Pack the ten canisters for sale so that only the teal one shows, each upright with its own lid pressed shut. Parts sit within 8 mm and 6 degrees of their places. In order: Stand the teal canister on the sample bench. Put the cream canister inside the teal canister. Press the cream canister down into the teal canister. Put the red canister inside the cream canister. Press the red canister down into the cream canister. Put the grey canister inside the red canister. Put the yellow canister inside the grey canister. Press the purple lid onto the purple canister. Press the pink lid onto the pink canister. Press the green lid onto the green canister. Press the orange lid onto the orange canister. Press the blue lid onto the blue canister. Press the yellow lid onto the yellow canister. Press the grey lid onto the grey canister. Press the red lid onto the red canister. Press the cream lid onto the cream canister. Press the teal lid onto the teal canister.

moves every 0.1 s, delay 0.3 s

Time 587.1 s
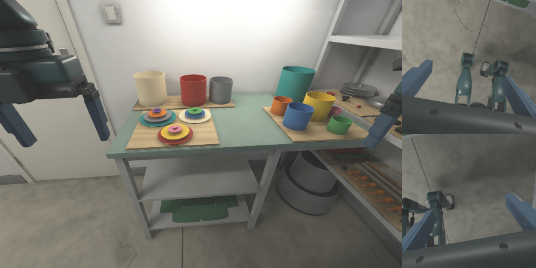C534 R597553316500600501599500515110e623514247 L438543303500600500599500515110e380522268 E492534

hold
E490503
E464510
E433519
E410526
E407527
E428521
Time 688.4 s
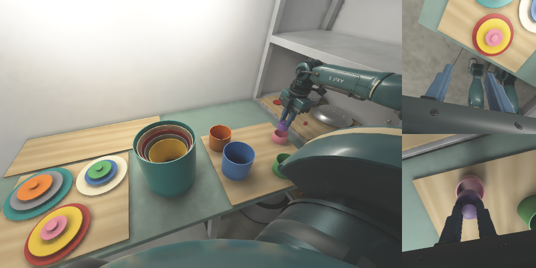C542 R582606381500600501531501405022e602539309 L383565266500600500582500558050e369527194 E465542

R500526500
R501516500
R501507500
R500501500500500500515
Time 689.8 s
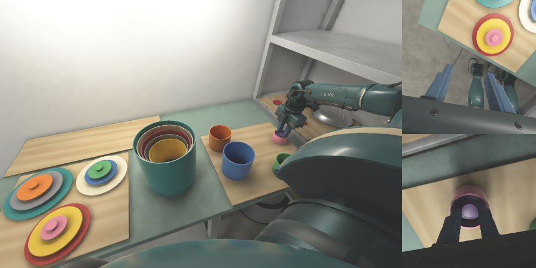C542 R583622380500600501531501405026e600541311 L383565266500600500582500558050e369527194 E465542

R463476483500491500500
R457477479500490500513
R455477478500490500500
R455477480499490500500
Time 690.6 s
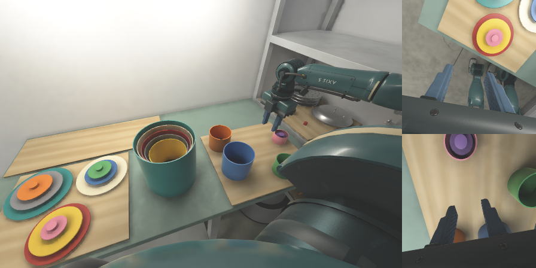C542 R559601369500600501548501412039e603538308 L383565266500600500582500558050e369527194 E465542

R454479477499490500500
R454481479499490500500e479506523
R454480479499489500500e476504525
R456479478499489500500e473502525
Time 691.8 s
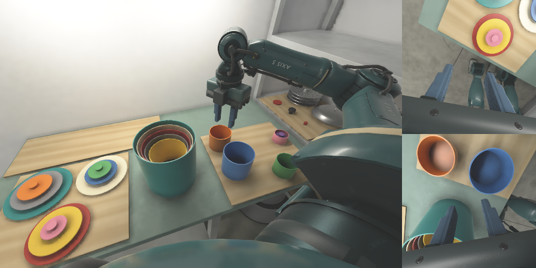C542 R513579346501600500577499436039e583543327 L383565266500600500582500558050e369527194 E465542

B500502503
B501506512
B503512526
B504518539
B505523551
B505528561
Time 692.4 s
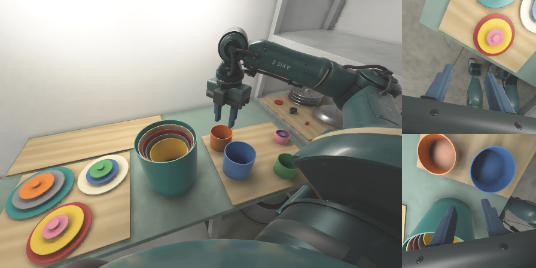C542 R513579346501600500577500436039e582543327 L383565266500600500582500558050e369527194 E465542

B506532569
B506534574
B507535577
B506535577
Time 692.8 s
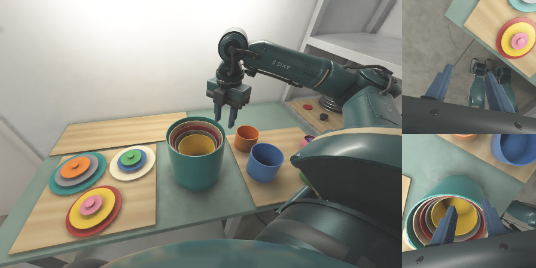C542 R513579346501600500577499436039e583543327 L383565266500600500582500558050e369527194 E465542

B506535575
B506532569
B506529563
B505524554
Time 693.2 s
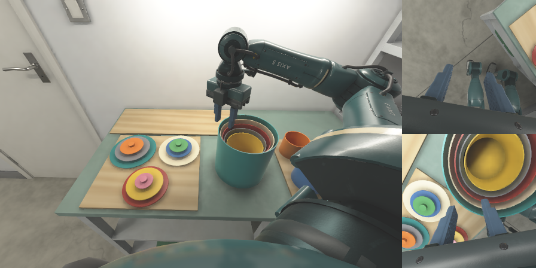C542 R513579346501600500577499436039e583543327 L383565266500600500582500558050e369527194 E465542

B504519542
B503514529
B501508516
hold
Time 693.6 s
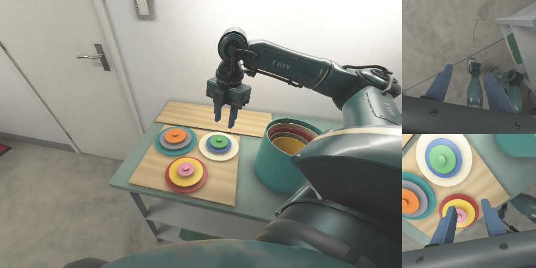C542 R513579346501600500577499436039e583543327 L384565266500600500582500558050e370527194 E465542

hold
hold
hold
hold
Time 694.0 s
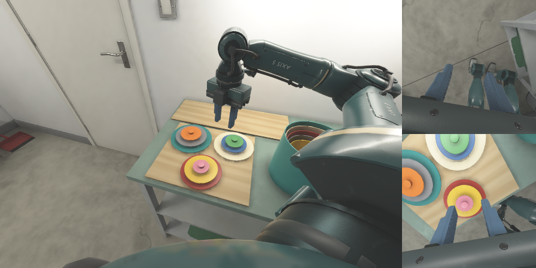C542 R513579346501600500577499436039e583543327 L384565266500600500582500558050e370527194 E465542

hold
hold
R494513496500498500500
R487526493500496500500
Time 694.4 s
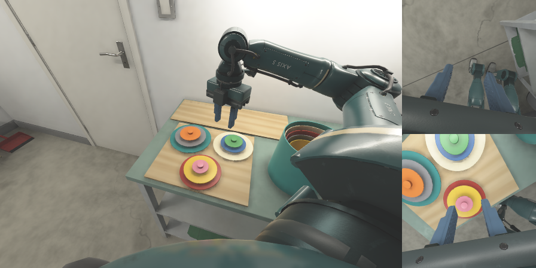C542 R513579346501600500577499436039e583543327 L383565266500600500582500558050e369527194 E465542

R479538490500495500500
R474543489500494500500
R472545488500494500500
R473543487500494500500
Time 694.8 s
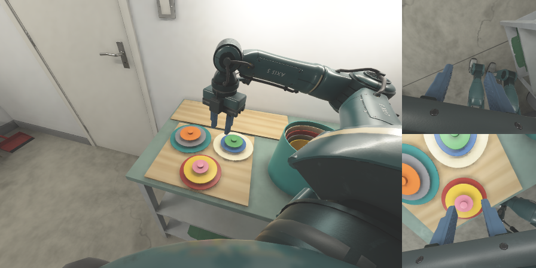C542 R509586344501600500579499439039e582544328 L383565266500600500582500558050e369527194 E465542

R477535489500495501500
R482525492500496501500
R490513496
hold
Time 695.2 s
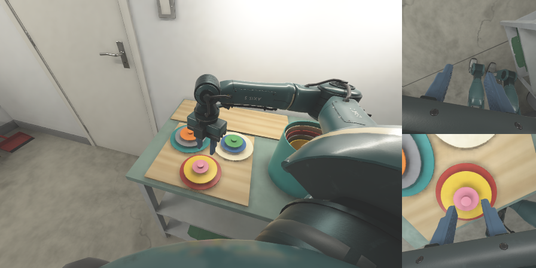C542 R498604339501600500584499446039e573552332 L383565266500600500582500558050e369527194 E465542

hold
hold
hold
R500510500
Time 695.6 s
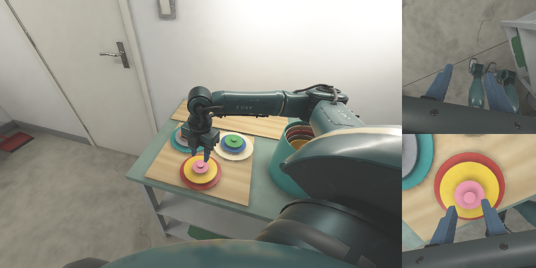C542 R494609337501600500585499448039e569555333 L383565266500600500582500558050e369527194 E465542

R500521500
R500525499
R500521499
R500516499
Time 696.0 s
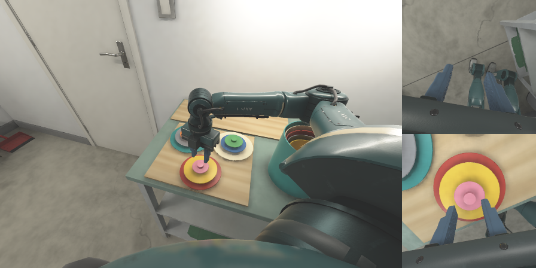C542 R494612337501600500585500448039e569555333 L383565266500600500582500558050e369527194 E465542

R500511500
hold
hold
hold
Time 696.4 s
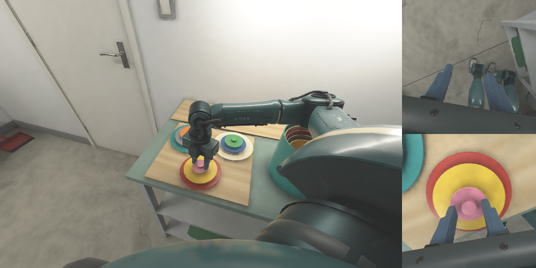C542 R494620337501600500585500448039e569559332 L383565266500600500582500558050e369527194 E465542

R500500501500500500461
R501499501
hold
hold
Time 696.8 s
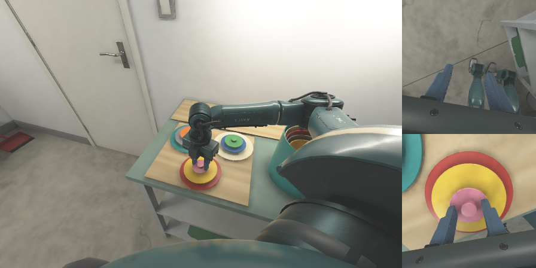C542 R494621337501600500585500448037e569559332 L383565266500600500582500558050e369527194 E465542

hold
hold
hold
hold
R501487503
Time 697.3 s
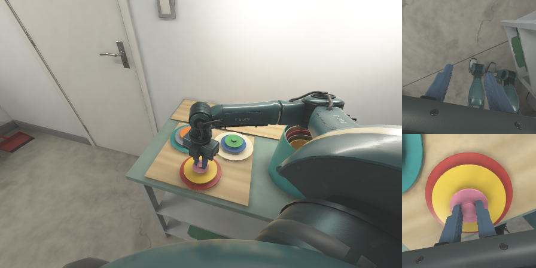C542 R494621337501600500585500448021e569559332 L383565266500600500582500558050e369527194 E465542

R505476507
R513476516500501500500
R521484525500503500500
R528489536500504500500
R532491543500504500500
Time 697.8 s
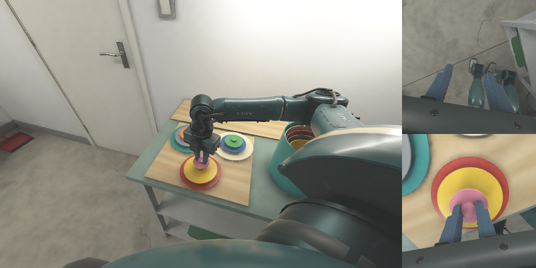C542 R496614339500600500585500448021e570557332 L383565266500600500582500558050e369527194 E465542

R534492545500504500500
R534494544501504499500e513489494
R533493543501504499500
R532491543500504500500
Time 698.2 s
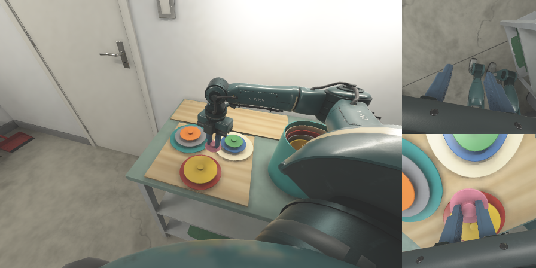C542 R508610355500600500582500443021e578552329 L383565266500600500582500558050e369527194 E465542

R532491542500504500500
R533491542501504500500
R533491542501504499500
R533490543500504499500
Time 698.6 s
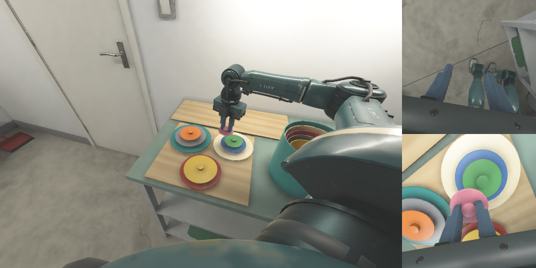C542 R522606373500600499579499439021e581549328 L383565266500600500582500558050e369527194 E465542

R532492543500504500500
R531495542501504500500
R526496536501503499500
R520497527501502499500
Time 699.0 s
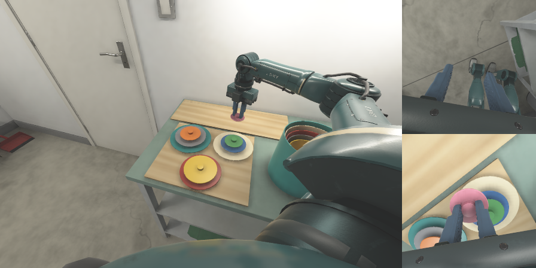C542 R536602392500600499575499434021e579548329 L383565266500600500582500558050e369527194 E465542

R511498515
hold
hold
hold
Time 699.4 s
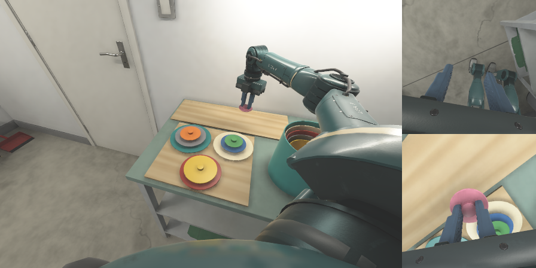C542 R546601405500600500572499431021e571548334 L383565266500600500582500558050e369527194 E465542

B500499497
B500497490
B500495480
R501501500 B500493469
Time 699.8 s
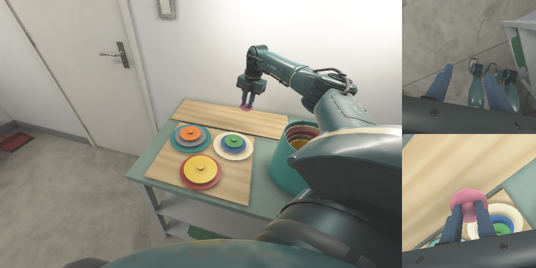C542 R546601405501600500572500431021e570548334 L383565266500600500582500558050e369527194 E465542

B500490458
B499487449
B499485440
B499484433
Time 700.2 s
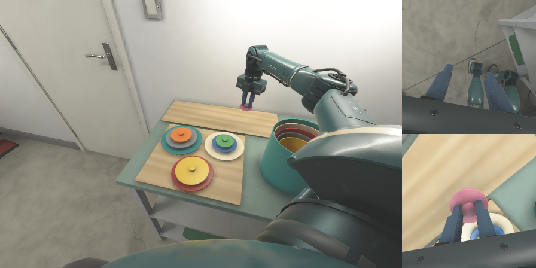C542 R546601405501600500572499431021e568548335 L383565266500600500582500558050e369527192 E465542

B499482427
B499481423
B499481420
B499480419
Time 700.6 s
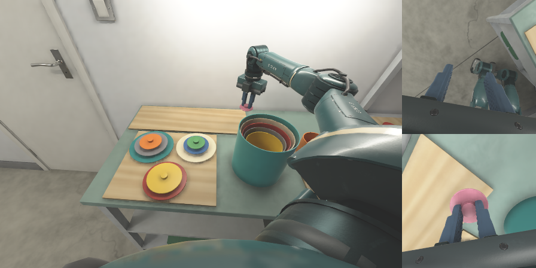C542 R546601405501600500572500431021e566548335 L383565266500600500582500558050e369527190 E465542

B498480418
B498480419
B499481422
B499483427
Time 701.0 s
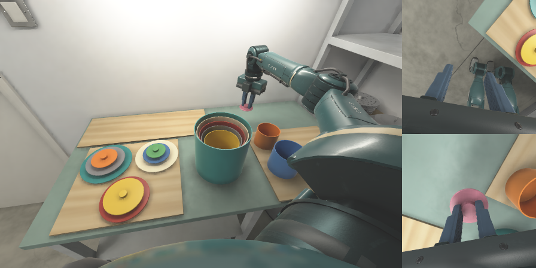C542 R546601405501600500572500431021e566548335 L383565266500600500582500558050e369527190 E465542

B499484433
B499486440
B500487449
B500490458
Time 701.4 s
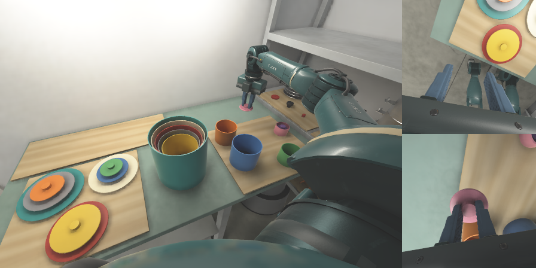C542 R546601405501600500572500431021e566548335 L383565266500600500582500558050e369527190 E465542

B500492468
B500495478
B500497489
hold
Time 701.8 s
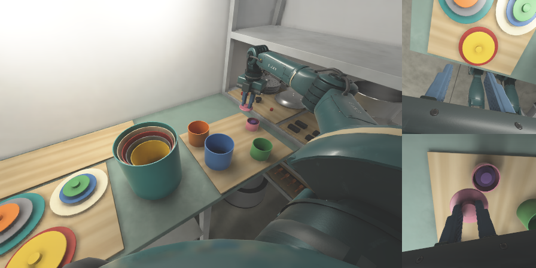C542 R546601405501600500572500431021e568548334 L383565266500600500582500558050e369527192 E465542

hold
hold
hold
R503512498
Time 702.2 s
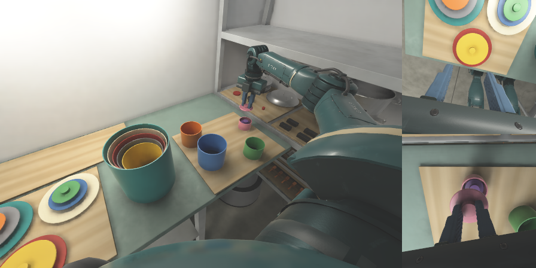C542 R546601405501600500572500431021e570548334 L383565266500600500582500558050e369527194 E465542

R506524497
R508533495
R507533495
R504526496
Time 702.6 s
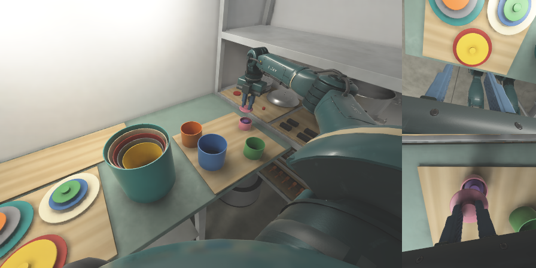C542 R547604405501600500572499431021e570548334 L383565266500600500582500558050e369527194 E465542

R501517498
R499511499
R499509499
R499508500
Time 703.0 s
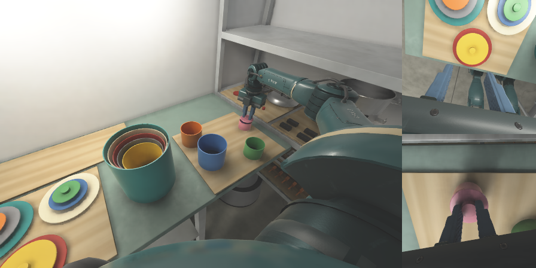C542 R549616403501600500572500431021e572553332 L383565266500600500582500558050e369527194 E465542

R499511501
R499512501
hold
R499511500
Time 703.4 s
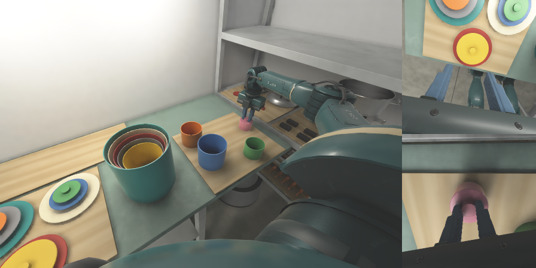C542 R549618404501600501572500431021e572554333 L383565266500600500582500558050e369527195 E465542

hold
hold
R501494498
R502478494
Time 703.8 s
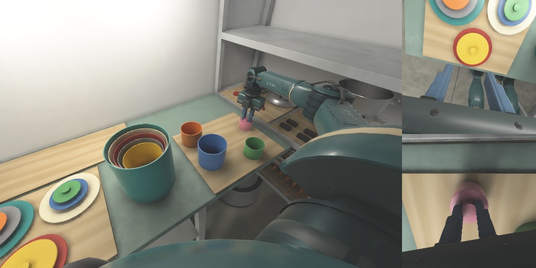C542 R549618404501600501572500431021e571554333 L383565266500600500582500558050e369527195 E465542

R502467483501501500500
R501467470
R500471461500501500500
R499474458499501500500
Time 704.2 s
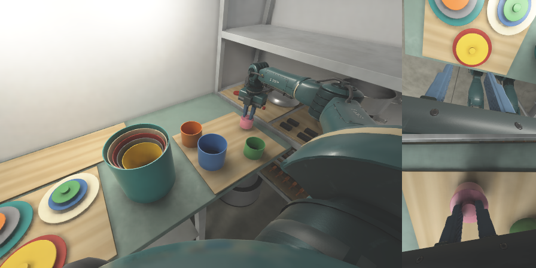C542 R549612401501600501572500431021e574552331 L383565266500600500582500558050e369527194 E465542

R498477455499501500500
R497481453499502500500
R498487452
R499492453499502500500
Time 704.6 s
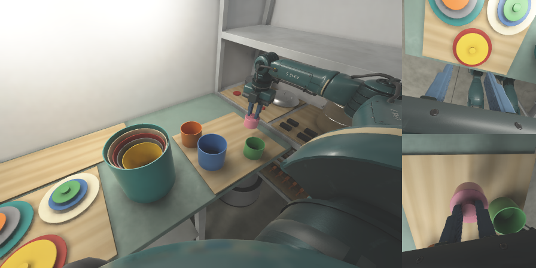C542 R549601385502600502571500430021e588546323 L383565266500600500582500558050e369527194 E465542

R500497462
R499499472
R499500486
R500500495
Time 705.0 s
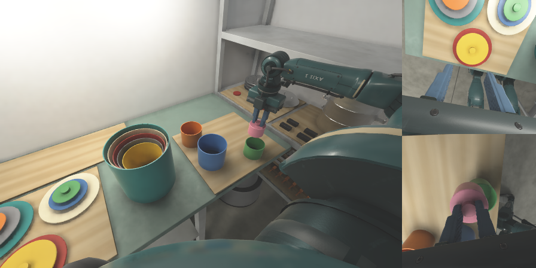C542 R549596366502600502570500428021e599540312 L383565266500600500582500558050e369527194 E465542

hold
hold
R499513499500500498500
R499526499500500497500
R499533499500500497500
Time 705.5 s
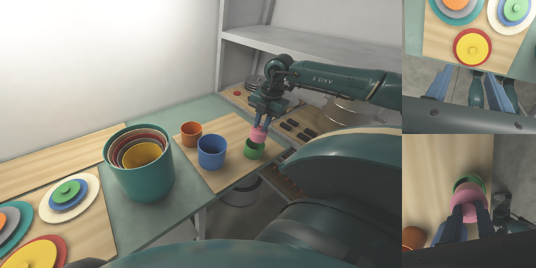C542 R549596360502600501569499428021e602538308 L383565266500600500582500558050e369527194 E465542

R500532500
R500531500
R499528501
R499521501
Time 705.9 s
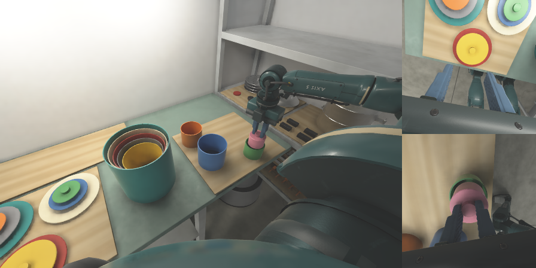C542 R548605360505600501569497428021e601539310 L383565266500600500582500558050e369527194 E465542

R500513500
R500506500
R500504499499500500515
R500504499499500500506
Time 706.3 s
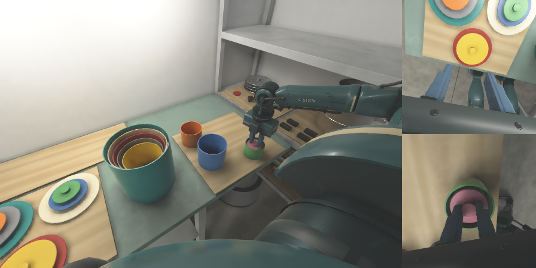C542 R548617360505600501569497428021e600542312 L383565266500600500582500558050e369527194 E465542

R501503499
hold
hold
hold
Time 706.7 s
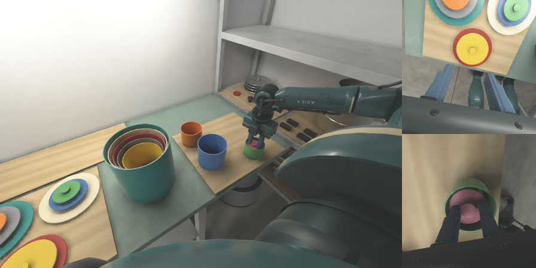C542 R548618361505600501569497428027e600542312 L383565266500600500582500558050e369527194 E465542

R501503499499500499500
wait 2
R500488500
R497474501500500500500
R484465501500499500500
R470466498500497500500
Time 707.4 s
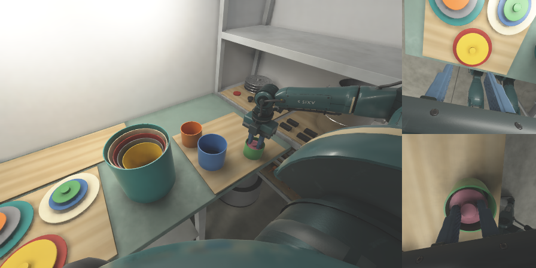C542 R548617360505600501569497428027e600542312 L383565266500600500582500558050e369527194 E465542

R459471496500496501500
R454474496499496501512
R451473497499496501500e472509527
R451472498500496501500e467505528
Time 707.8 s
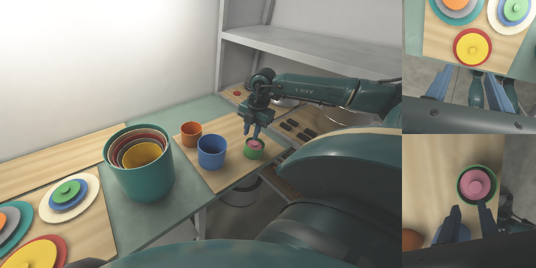C542 R539604360504600501571498430027e598542314 L383565266500600500582500558050e369527194 E465542

R450473498500495501500e465503527
R449475498499495501500
R449475499499496501500
R451476499500496501500
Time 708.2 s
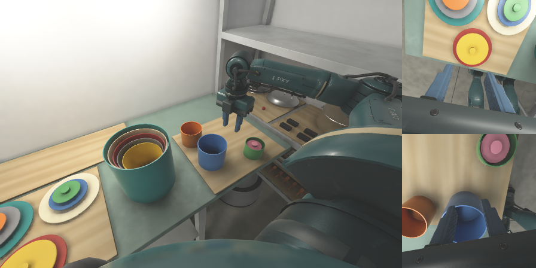C542 R519592359503600501575499434039e587545324 L383565266500600500582500558050e369527194 E465542

R459480497500497501500
R470486496500498501500
R484493497500498501500e486494505
hold
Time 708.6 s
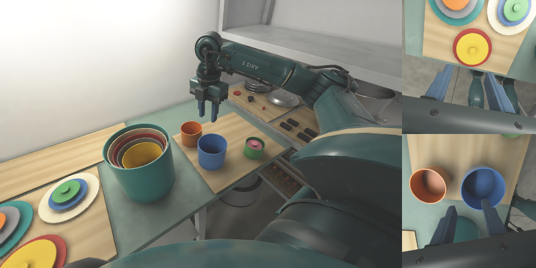C542 R498582358502600500579499439039e569546334 L383564266500600500582500558050e369527194 E465542

hold
hold
R500500500
hold
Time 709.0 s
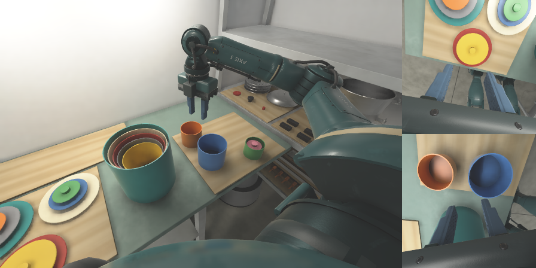C542 R492579357501600500580499441039e562544337 L383565266500600500582500558050e369527194 E465542

B500501501
B500504501
B501509503
B501515504
B501520506
B501524507
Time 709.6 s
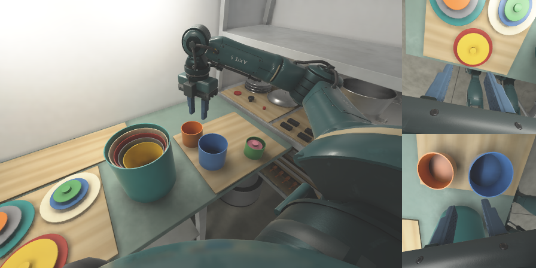C542 R492579357501600500580500441039e562544337 L383565266500600500582500558050e369527194 E465542

B502527508
B502530508
B502533509
B502536510
